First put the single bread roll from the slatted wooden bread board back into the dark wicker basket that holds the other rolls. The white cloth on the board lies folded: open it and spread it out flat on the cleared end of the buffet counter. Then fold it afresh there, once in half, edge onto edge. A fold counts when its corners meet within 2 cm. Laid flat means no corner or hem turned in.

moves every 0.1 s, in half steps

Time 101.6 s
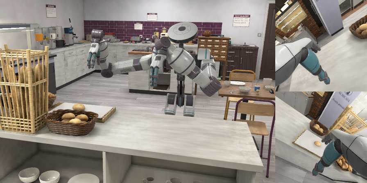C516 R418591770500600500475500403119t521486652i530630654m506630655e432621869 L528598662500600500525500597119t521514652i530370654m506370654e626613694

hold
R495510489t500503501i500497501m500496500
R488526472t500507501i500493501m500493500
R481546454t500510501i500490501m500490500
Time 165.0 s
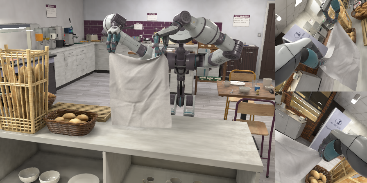C516 R462549656492594467477466409000t521555650i530567653m506568652e446528808 L533549637491594467589522540000t520448653i530431655m506434654e659551698

hold
hold
hold
hold
hold
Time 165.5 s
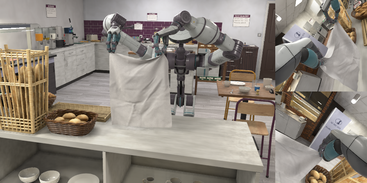C516 R462549656492594467477466409000t521555650i530567653m506568652e446528808 L533549637491594467589522540000t520448653i530431655m506434654e659551698

hold
hold
hold
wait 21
R512498480496498500500 L512502480498500501500e507498501
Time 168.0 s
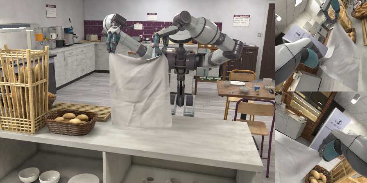C516 R462549656492594467477466409000t521555650i530567653m506568652e446528808 L533549637491594467589522540000t520448653i530431655m506434654e659551698

R524496459489496501500 L526502458496500502500
R539496440484492504500 L540502437495500503500
R545496430480490506500 L547506424495498503500
R545496425479492504500 L549504421493498504500
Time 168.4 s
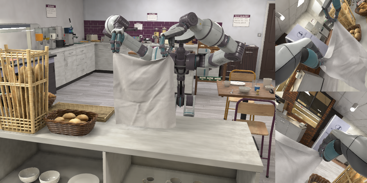C516 R470548642492589455483454413000t521555650i530567653m506568652e449527801 L541550623490592463588525539000t520448653i530431655m506434654e661553697

R546496427479492502500 L547502424492498502500t502491497i500509497m500503499
R544494428477490503500e515510450 L547504424492498502500t502489496i500510496e511512499
R544496428477490503500 L545504425492498502500t503487496i500512496m500504498e508510498
R543500426477490503500 L546504423492498502500t503485495e503512496
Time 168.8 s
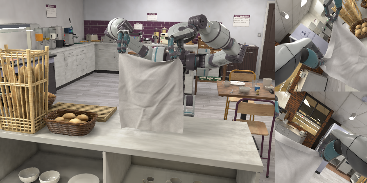C516 R480546626493581442489441420000t521555650i530567653m506568652e453528790 L551550607489590458588529539000t521448653i531432655m506435654e663556696

R543498426477490503500 L545504421490498503500t503484494i499514495m501505498e500514496
R540500428477490503500 L542504425491498505500t503482493i498515494m501506497
R535502433479492502500 L539506431493498504500
R532500434478492500500 L533504434492496502500
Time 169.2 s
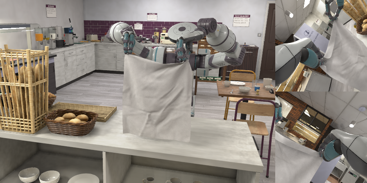C516 R488546610496571430496430429000t521555650i530567653m506568652e457533778 L560551590487588454586533538000t520448653i530432655m506435654e662560695

R530502435478490500500 L533504432490496503500
R529506434478490500500 L531506433491496505500
R529506434478492500500 L533508432493496504500
R531510433478492500500 L534512431492496502500e476504497
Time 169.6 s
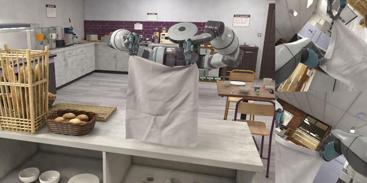C516 R495546596501560420500420440000t521555650i530567653m506568652e459545765 L567552576486585449584537539000t520448653i530432655m506435654e658562694

R530516440479492499500 L531516437492498502500e476506497
R524534463487494500500 L527530461e501516497
R520550490 L523550488
R515552512500502500500 L518554513501502497500t503485495i499513495m500505498
